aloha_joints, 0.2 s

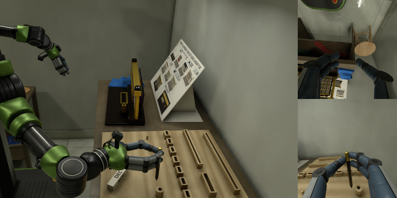R joints 48 9 70 89 -90 -10, 586 -464 950, 100 3 -2, 3 -100 0, 5, tips 0 -11 145, 12 11 147, -12 12 146. L joints 7 -56 135 -45 -56 -69, 228 294 883, 47 -1 -88, 1 100 0, 39, tips 0 29 145, 12 -28 146, -12 -28 147. Torso joints 678. Base. Camera 452 -999 1423, 16 86 -48, 99 -14 7
[0.118, -0.973, 2.365, -0.787, -0.983, -1.196, 0.31, 0.000, 0.029, 0.145, 0.012, -0.028, 0.146, -0.012, -0.028, 0.147, 0.842, 0.160, 1.225, 1.559, -1.563, -0.171, 0.04, 0.000, -0.011, 0.145, 0.012, 0.011, 0.147, -0.012, 0.012, 0.146, 0.678, 0.000, 0.000, 0.000]

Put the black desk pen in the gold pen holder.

[0.119, -0.973, 2.365, -0.786, -0.983, -1.196, 0.31, 0.000, 0.028, 0.145, 0.012, -0.028, 0.146, -0.012, -0.027, 0.146, 0.766, 0.006, 1.471, 1.560, -1.595, -0.087, 0.00, 0.000, -0.002, 0.141, 0.012, 0.004, 0.144, -0.012, 0.005, 0.143, 0.678, 0.000, 0.000, 0.000]
